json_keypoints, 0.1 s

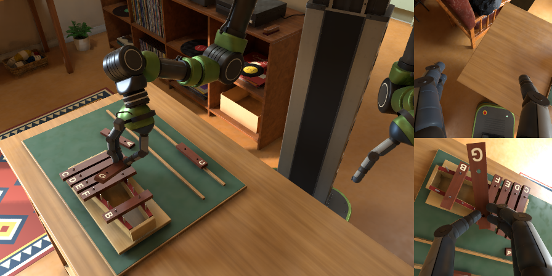R 630 -335 145, 43 -17 -89, 11 -96 24, 9, tips 0 -12 144, 12 14 147, -12 14 146. L 491 260 237, 59 6 -81, 10 -100 0, 126, tips 0 75 145, 12 -74 147, -12 -74 147. Base. Camera 1075 168 752, -66 -38 -65, -50 86 0
{"right": {"points": [577.6, -315.3, 251.6, 628.0, -321.6, 142.0, 631.2, -349.3, 148.8], "thumb": [0.0, -11.8, 143.8], "index": [11.5, 13.9, 146.6], "middle": [-11.5, 14.0, 146.4]}, "left": {"points": [421.0, 253.5, 333.6, 498.5, 187.6, 236.7, 484.0, 333.0, 236.4], "thumb": [0.0, 75.2, 145.4], "index": [11.5, -74.1, 146.5], "middle": [-11.5, -74.1, 146.5]}, "base": [0.0, 0.0, 0.000]}

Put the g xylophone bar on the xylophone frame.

{"right": {"points": [621.7, -318.2, 251.1, 644.3, -320.2, 132.8, 640.7, -339.8, 134.1], "thumb": [0.0, 15.1, 127.8], "index": [11.5, -10.1, 134.6], "middle": [-11.5, -9.0, 135.3]}, "left": {"points": [420.9, 253.7, 333.6, 498.3, 187.8, 236.7, 483.9, 333.2, 236.4]}}
